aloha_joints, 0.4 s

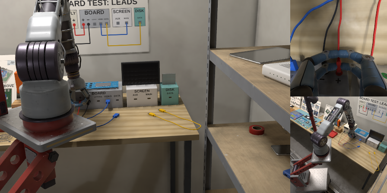R joints -48 54 100 -14 26 -77, 617 399 839, 7 -7 -99, -74 67 -10, 0, tips 18 -5 129, 18 5 129, -18 11 131, -18 -11 131. Torso joints 518. Base. Camera -303 -957 1437, 68 66 -33, 69 -72 -3
[-0.833, 0.951, 1.751, -0.240, 0.456, -1.352, 0.00, 0.018, -0.005, 0.129, 0.018, 0.005, 0.129, -0.018, 0.011, 0.131, -0.018, -0.011, 0.131, 0.518, 0.000, 0.000, 0.000]

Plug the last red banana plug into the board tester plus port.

[-0.831, 0.962, 1.723, -0.230, 0.469, -1.366, 0.00, 0.018, 0.009, 0.119, 0.018, -0.017, 0.112, -0.018, -0.016, 0.112, -0.018, 0.016, 0.112, 0.518, 0.000, 0.000, 0.000]
